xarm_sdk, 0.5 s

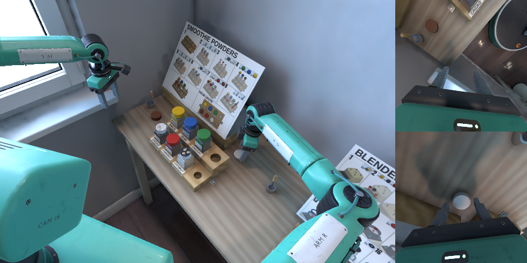R 685 -184 842, -2 12 -99, -98 -20 0, 62. L 615 329 991, 0 0 -100, -100 -1 0, 62. Base. Camera 64 -219 1624, 62 22 -75, 36 -93 2
right.set_servo_cartesian([685.5, -184.2, 841.7, 180.0, 7.0, -78.4])
right.set_gripper_position(477)
left.set_servo_cartesian([615.1, 329.1, 991.1, -179.9, -0.2, -89.2])
left.set_gripper_position(476)
base.move(0.0, 0.0, 0.0)

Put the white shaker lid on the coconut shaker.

right.set_servo_cartesian([683.9, -179.5, 824.4, 179.8, 7.0, -78.4])
right.set_gripper_position(428)
left.set_servo_cartesian([615.2, 329.1, 991.0, -179.9, -0.2, -89.2])
